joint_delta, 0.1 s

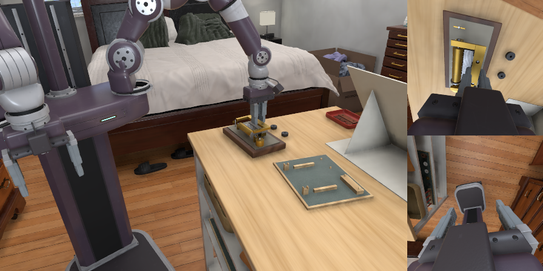R joints -15 3 27 119 0 31 15, 336 -113 184, 0 0 -100, 0 -100 0, 94. L joints 61 32 32 85 0 31 106, 256 551 81, 0 0 -100, 22 98 0, 19. Torso joints 702. Base. Camera 925 -123 505, -75 49 -45, 58 81 -7

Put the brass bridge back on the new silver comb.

L500503500498500499499489 B500500500
